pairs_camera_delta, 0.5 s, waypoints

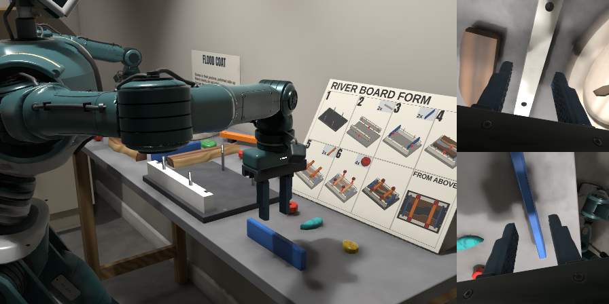R 85 107 903, 2 96 29, -84 18 -51, 37. L -320 -115 1689, 2 96 29, 84 -17 51, 46. Base. Camera 456, -2 -96 -29

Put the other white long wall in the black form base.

L: position x=+2 y=+52 z=+16 grip=-6
